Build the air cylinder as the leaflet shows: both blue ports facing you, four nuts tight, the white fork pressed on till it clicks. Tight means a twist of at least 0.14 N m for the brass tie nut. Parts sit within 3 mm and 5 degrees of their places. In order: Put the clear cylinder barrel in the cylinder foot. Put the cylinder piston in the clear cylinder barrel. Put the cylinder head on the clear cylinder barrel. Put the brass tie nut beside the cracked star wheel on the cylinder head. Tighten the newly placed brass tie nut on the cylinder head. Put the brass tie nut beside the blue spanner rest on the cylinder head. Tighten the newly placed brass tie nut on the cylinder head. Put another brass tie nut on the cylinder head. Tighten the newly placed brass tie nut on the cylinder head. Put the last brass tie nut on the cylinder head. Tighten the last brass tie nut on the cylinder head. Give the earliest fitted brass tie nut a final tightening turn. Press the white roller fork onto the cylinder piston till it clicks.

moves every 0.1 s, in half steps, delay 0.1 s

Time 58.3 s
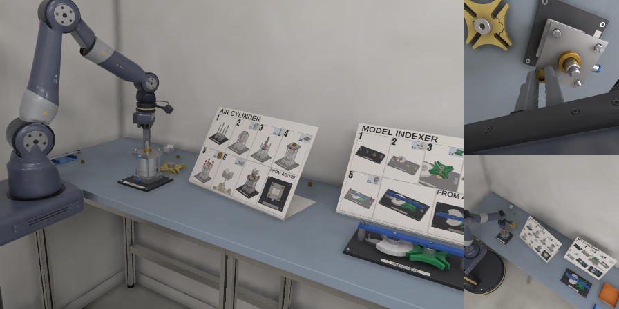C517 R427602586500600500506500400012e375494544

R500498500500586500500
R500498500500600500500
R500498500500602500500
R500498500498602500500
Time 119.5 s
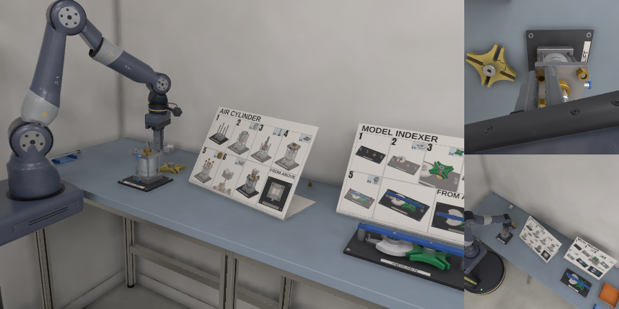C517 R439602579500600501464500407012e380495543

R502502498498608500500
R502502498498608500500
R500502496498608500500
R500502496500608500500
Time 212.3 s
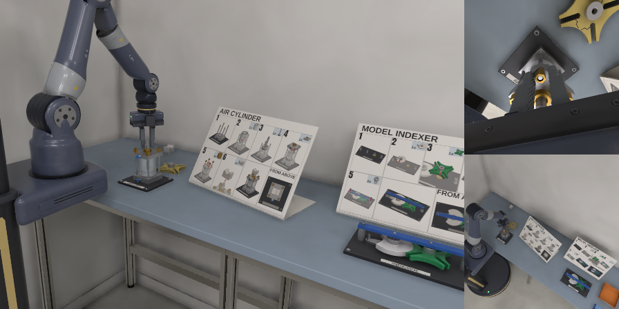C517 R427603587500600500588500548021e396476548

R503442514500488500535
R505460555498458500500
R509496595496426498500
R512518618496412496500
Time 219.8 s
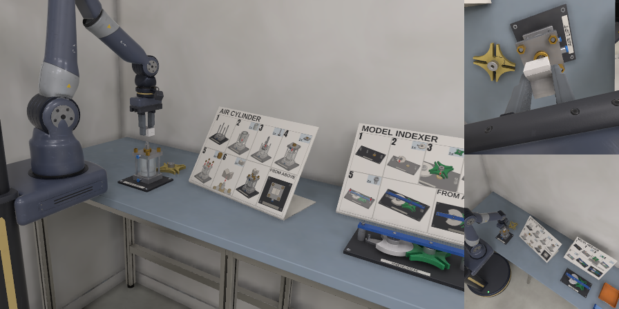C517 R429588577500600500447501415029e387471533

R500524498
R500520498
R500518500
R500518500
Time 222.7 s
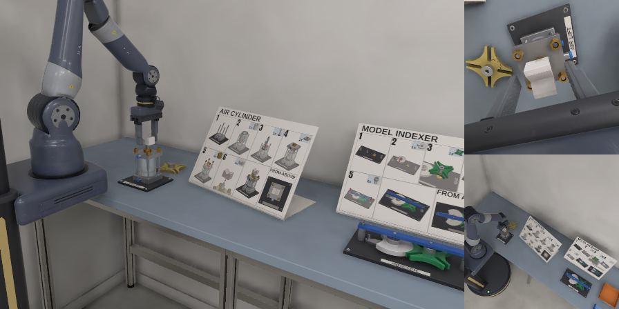C517 R429595577500600500448500415064e392472538

R484414480
R469406467
R466424462
R471446467
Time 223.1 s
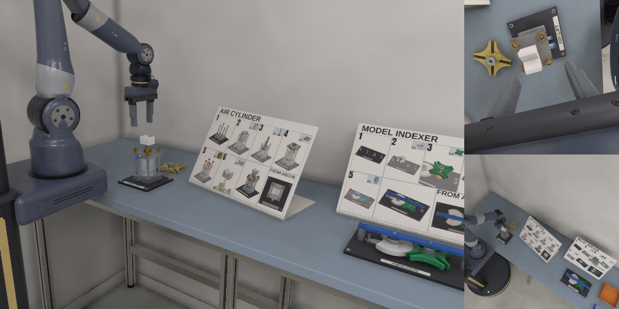C517 R425576572501600501448501415064e379469524

R484472480
R495492493
R500500500
hold
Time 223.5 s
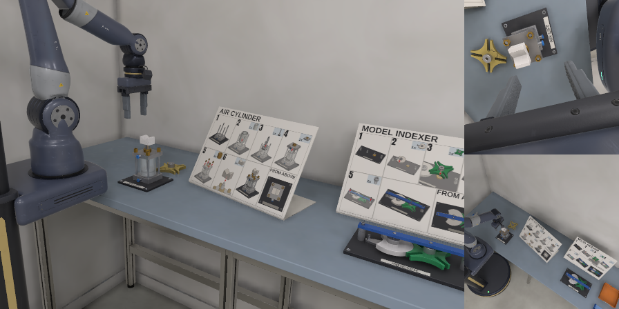C517 R422571569500600500448501415064e372469516

hold
hold
hold
hold
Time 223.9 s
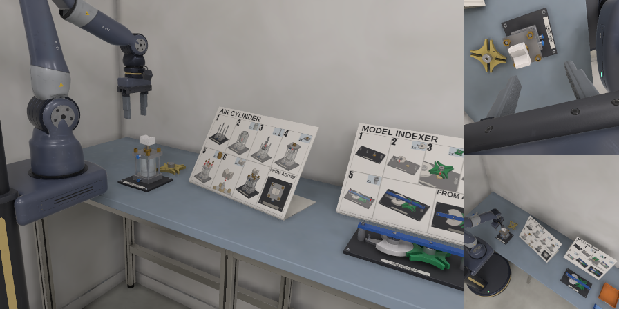C517 R422571569500600500448500415064e372469516

hold
hold
hold
hold
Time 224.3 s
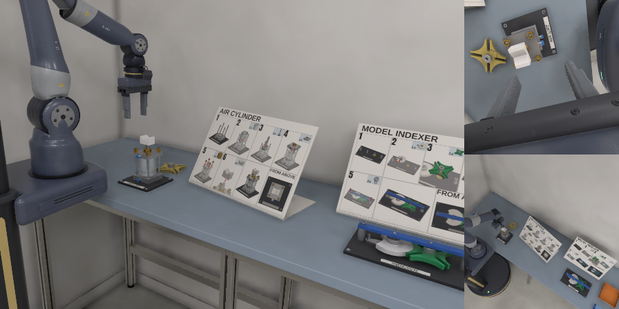C517 R422571569500600500448500415064e372469516

done
